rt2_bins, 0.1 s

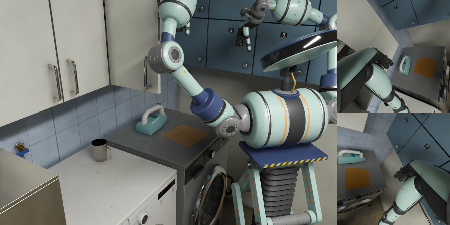R 383 24 1440, 0 0 -100, 100 0 0, 96, tips 15 -12 123, 21 106 124, 4 106 125, -13 107 122. L 315 326 1529, 0 0 -100, -100 0 0, 96, tips 15 12 123, 21 -106 124, 4 -106 125, -13 -107 122. Camera -924 663 1716, 90 -20 -39, -22 -98 0

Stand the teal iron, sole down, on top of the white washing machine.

0 128 128 120 128 128 128 0 128 128 128 128 128 128 128 128 128 128 128 128 128 128 120 128 128 128 0 128 128 128 128 128 128 128 128 128 128 128 128
